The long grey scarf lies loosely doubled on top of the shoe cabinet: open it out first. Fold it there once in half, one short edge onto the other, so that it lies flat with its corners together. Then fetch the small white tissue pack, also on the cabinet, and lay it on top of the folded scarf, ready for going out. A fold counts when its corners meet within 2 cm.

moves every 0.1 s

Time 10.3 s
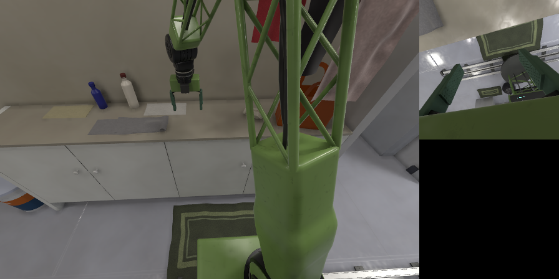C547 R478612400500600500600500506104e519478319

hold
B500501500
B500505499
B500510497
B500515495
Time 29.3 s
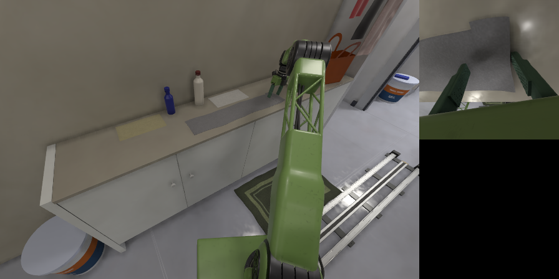C546 R613662507486599492585516551076e592561408

R503508501499500501500
R506503503
R509495504
R508481504
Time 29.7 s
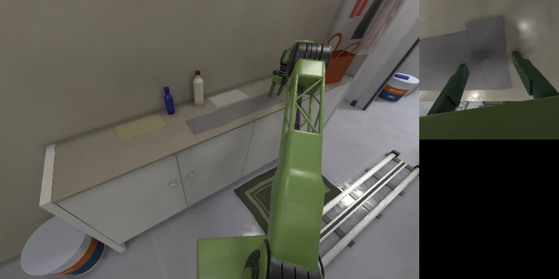C547 R614661508486599491585517551080e593563408

R502467500500499500500
R486464492502497497500
R470471483503495495500
R456481475503495496500
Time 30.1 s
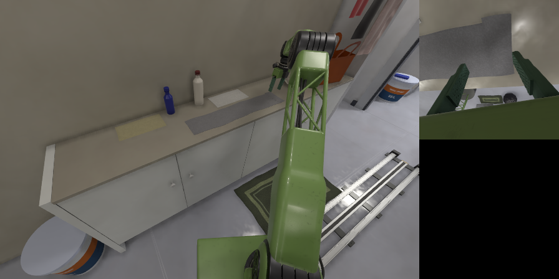C547 R609647505490599493583512554080e588550402

R450493470502496497500
R447499468501497498500
R446499468501498498500
R447499469501498498500
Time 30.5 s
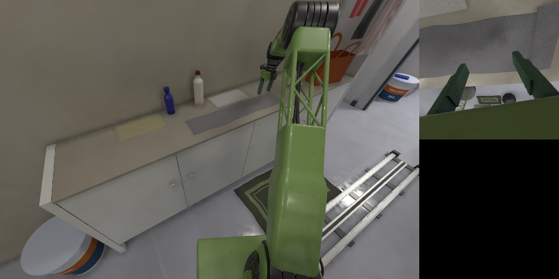C547 R587646491494600496581507559080e573531392

R447499469501498498500
R448500469501498498500
R450501470501497498500
R457505475501496498500
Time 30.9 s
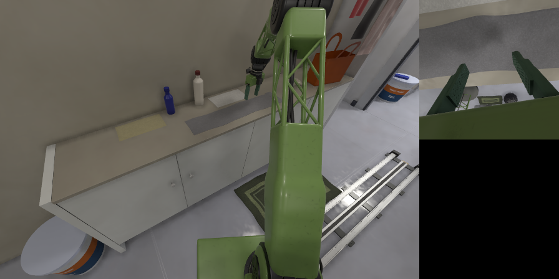C547 R564646478497600498579503562080e559518383

R467511482501496497500
R482517489
R492518495
R499511499500500500500
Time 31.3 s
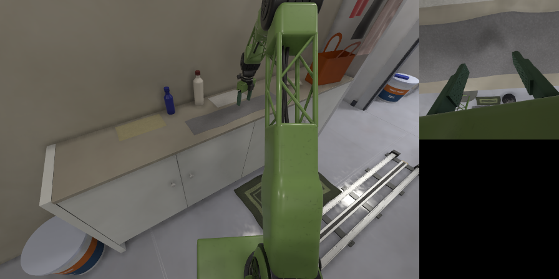C547 R555652472500600499577500564080e552517382

hold
R500500500
hold
hold
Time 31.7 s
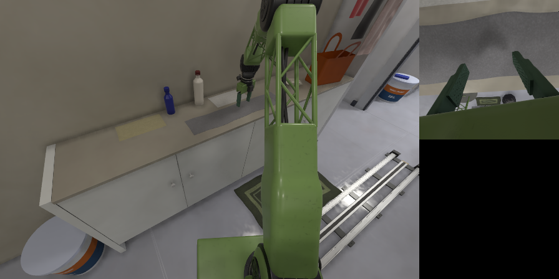C547 R554653472500600499577500564080e552517383

hold
R500506500
R500512500
R500516501501500501500
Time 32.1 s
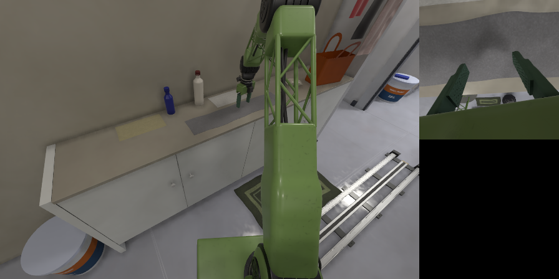C547 R554656472500600499577500564080e552518384

R500516500
R500514500
R499512500
R500508500
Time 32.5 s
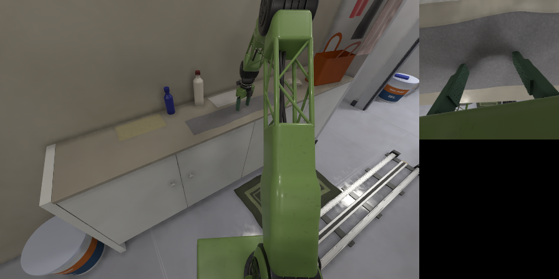C547 R554662472500600500576500564080e553521386

R500505500
hold
R500501500
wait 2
R500503500500500500490
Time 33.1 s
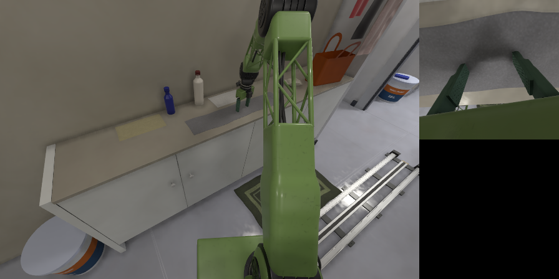C547 R554663472500600500577500564080e553522387

R500506500500500500490
R500508500500500500490
R500508500500500500490
R500510500500500500490
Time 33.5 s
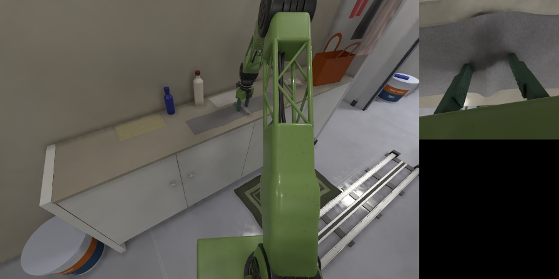C547 R554664473500600500577500564061e553522388

R500510500500500500490
R500510500500500500490
R500509500500500500490
R500509500500500500490
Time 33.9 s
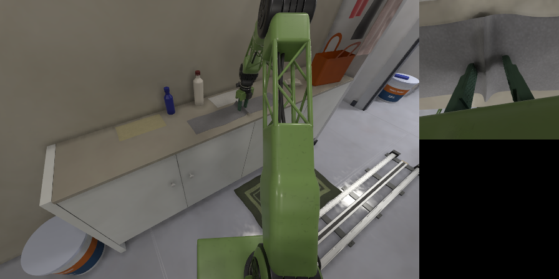C547 R554665473500600500577500564041e553523388

R500507500500500500490
R500507500500500500490
R500505500500500500490
R500505500500500500490
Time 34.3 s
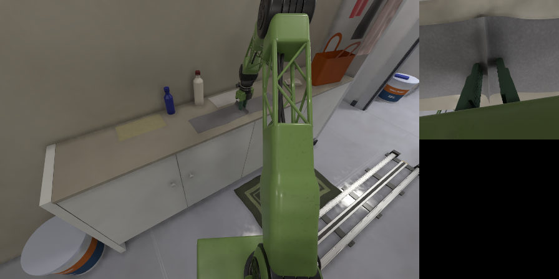C547 R554666473500600500577500564022e552523388

R500504500500500500490
R500503500500500500491
R500502500500500500494
hold
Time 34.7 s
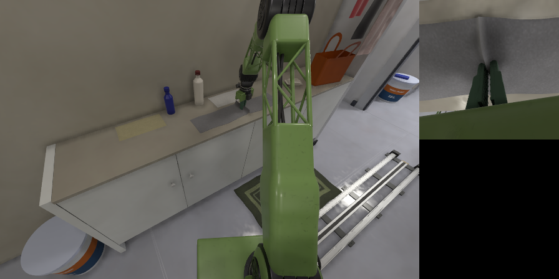C547 R554666473500600500577500564004e552524388

R500501500500499500495
hold
R502496501500500500500
R505487502500501500500
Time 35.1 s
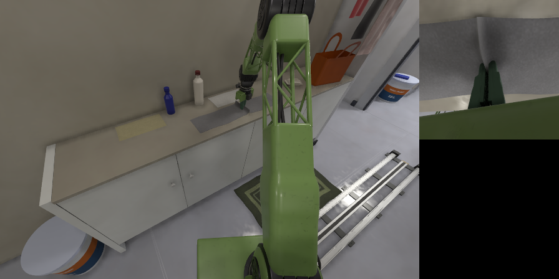C547 R555666473500600500576500565002e553523388

R509475504500502500500
R513466507
R516459509500502500500
R519453510500503500500
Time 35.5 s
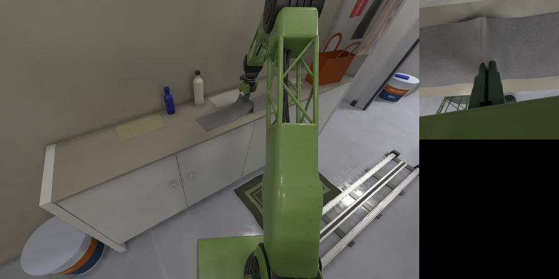C547 R560652476500600500578500563002e556518384

R520448510500503500500
R521447510500502500500
R521447511500502500500
R521446511500503500500
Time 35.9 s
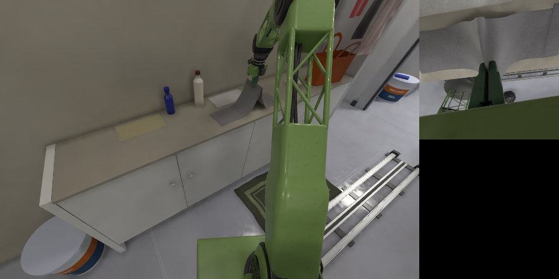C547 R569629480500600500580500560002e560512377

R521447511500503500500
R521448511500503500500
R521447511500503500500
R521447511500503500500
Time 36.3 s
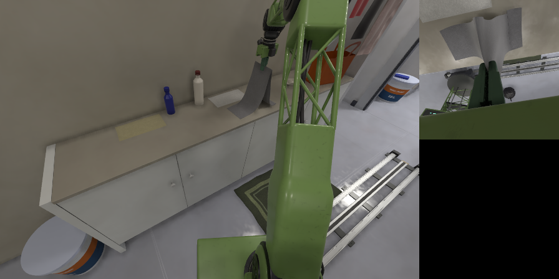C547 R578605485500600500583500556002e564510374

R521449511500503500500
R519452511
R517457509500502500500
R515464508500502500500
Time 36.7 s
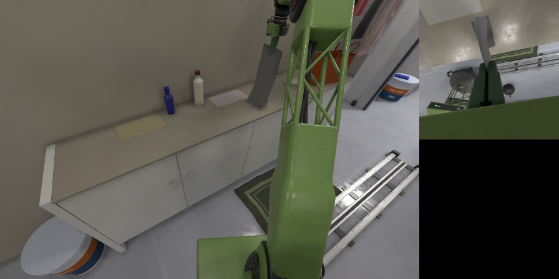C547 R586584489499600501585500553002e569511375

R511473506500502500500
R507482505
R504489503
hold
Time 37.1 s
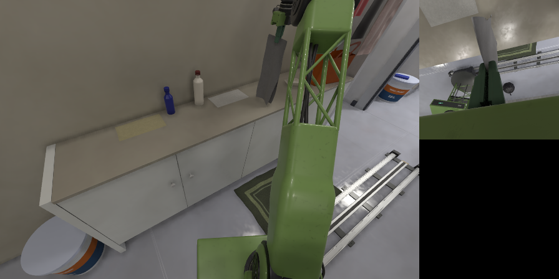C547 R590574491499600501586500551002e571513377

hold
hold
hold
hold
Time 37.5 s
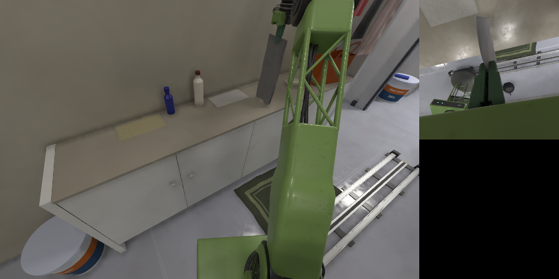C547 R590574491499600501586500551002e571513377

hold
hold
hold
R493503497
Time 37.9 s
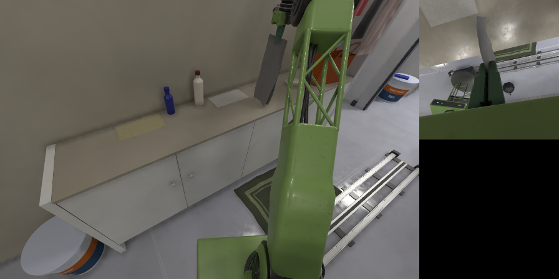C547 R590574491499600501586500551002e571513377

R486506493
R478508487499501499500
R472511483
R463514479
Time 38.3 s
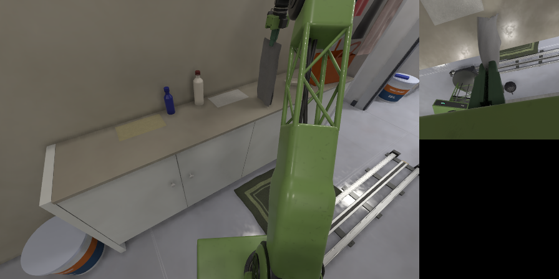C547 R581578486500600500586500551002e565508372

R458518475
R457524475500500499500
R459530476501501498500
R461535478502501497500
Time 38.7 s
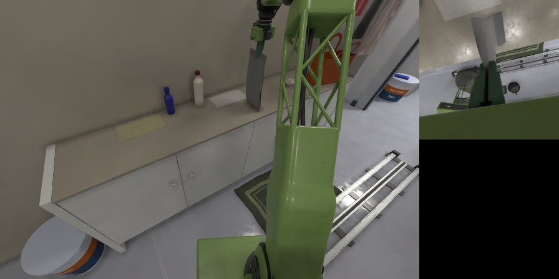C547 R563589476502600501586498550002e555500363

R463537478502500497500
R464538479501500497500
R464538479501500497500
R463537479502500497500
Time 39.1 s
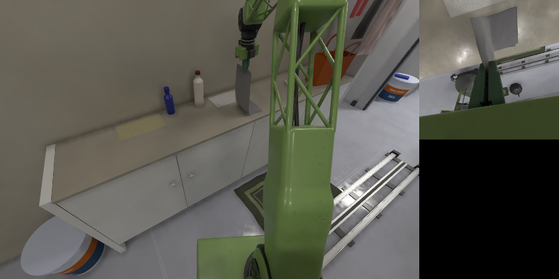C547 R547606466507600503586493550002e546496358

R464537478502500497500
R464538479502500497500
R464538479502500497500
R463538479502500497500
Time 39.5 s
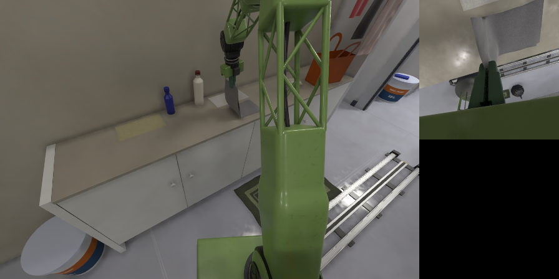C547 R531622457512599507586487550002e536496357

R463538479501500497500
R463538478501500497500
R464538478502500497500
R464538479502500497500
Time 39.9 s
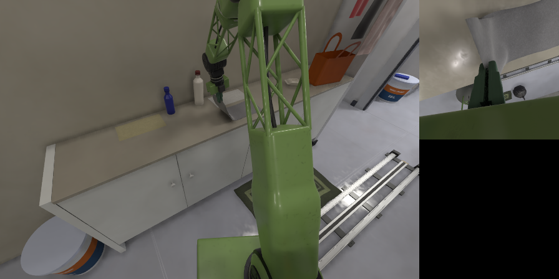C547 R515639447517598509585481549002e525499359

R464538479502500498500
R465537480501500498500
R468533481501500497500
R472529485501500497500
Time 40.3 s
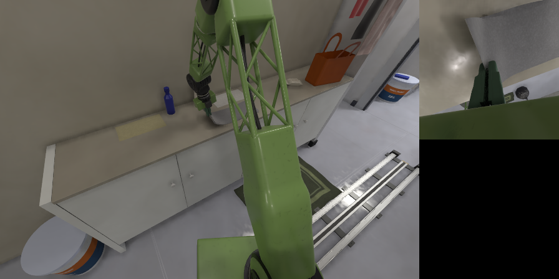C547 R500656439521597511584476549002e512504363

R478522487
R485516491501500499500
R490511494
hold
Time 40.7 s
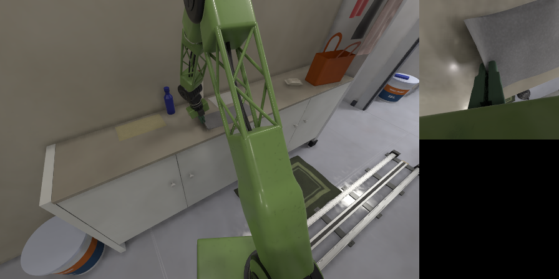C547 R493663434523597513584474548002e505508364

R499501499
hold
hold
R500500500500500500540
R500500500500500500540
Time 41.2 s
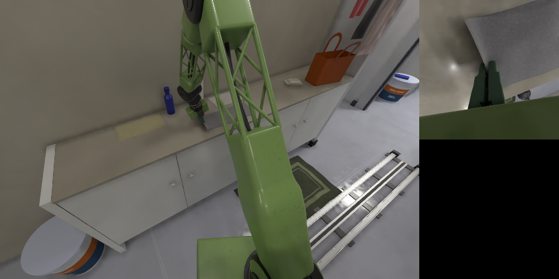C547 R493663434523597512584474548005e504508364

R500500500500500500540
R500500500500500500535
hold
hold
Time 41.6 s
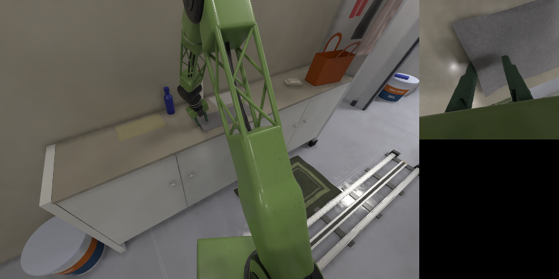C547 R493663434523597513584474548048e504508364

hold
hold
R496502498
R491498495
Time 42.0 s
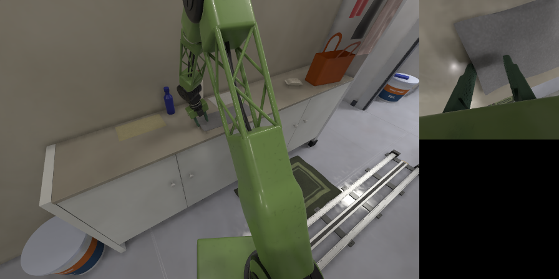C547 R492662434523597513584474548049e504508364

R489490493
R491480494
R494471497
R497466499
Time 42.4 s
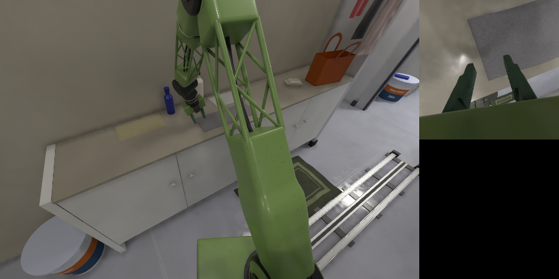C547 R488653432523597513584474548050e504503358

R499471500
R500486500
hold
hold
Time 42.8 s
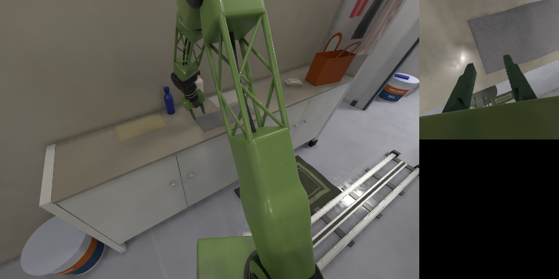C547 R488647432523597512584474549050e506500354

R500499499
hold
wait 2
R500500499
hold
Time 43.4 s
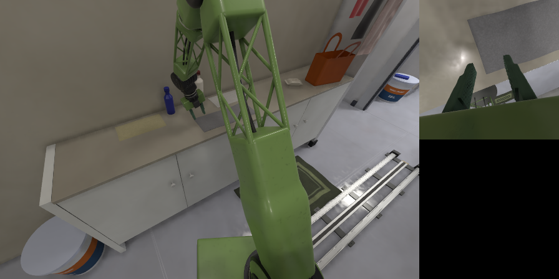C547 R488647431523597512584474548050e506500354

hold
hold
B501497500
B505489500
B512478501
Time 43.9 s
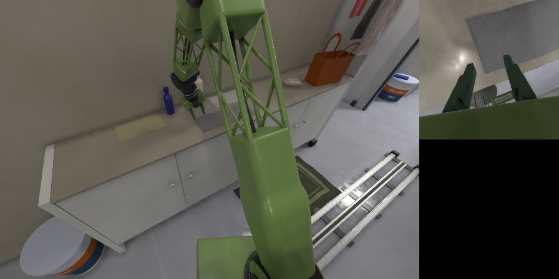C546 R488647431523597513583474548050e506499354

B518466501
B522457500
B525450500
B527446501
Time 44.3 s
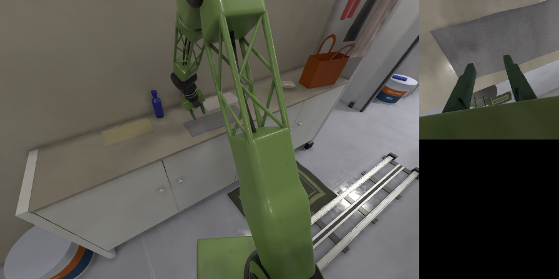C547 R488647431523597512583474549050e506499353

B529444501
B528445501
B526448501
B523455500
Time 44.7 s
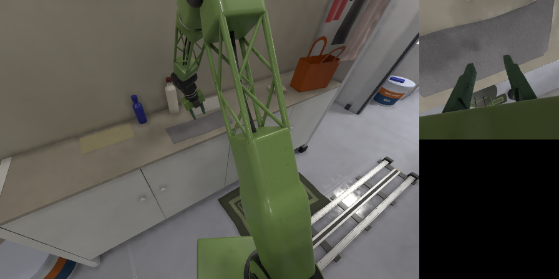C547 R488647431523597512584474548050e506499354

B519463500
R500500500 B513473500
B508485501
hold
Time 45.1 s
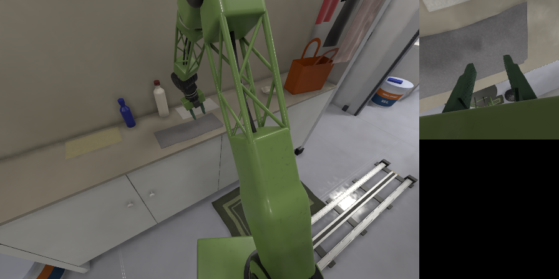C547 R488647431522597512584474548050e505500354

hold
hold
hold
hold
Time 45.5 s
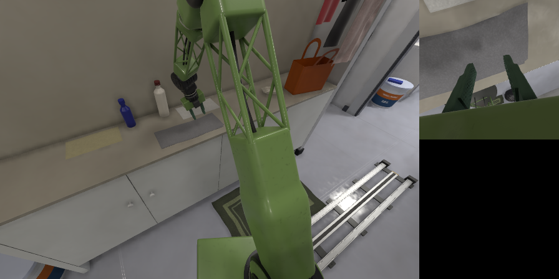C547 R488647431523597512584474549050e506500354

hold
R510500508499498500540
R522500516499495501540
R533500524498492501540
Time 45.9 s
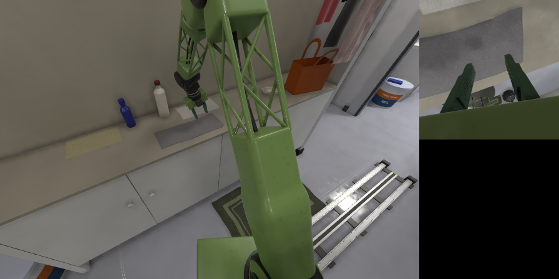C547 R493647435522597512582475552059e509500355

R539499529498490501540
R544500534498490502531
R549500536498489502500
R550499537498488502500
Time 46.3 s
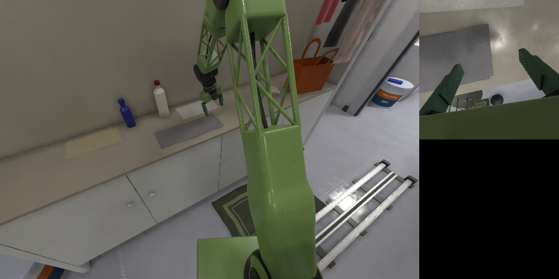C547 R512647449517598512573479565104e521502363

R550500537498488501500
R550499537498488501500
R550500538497488502500
R551500537497488502500
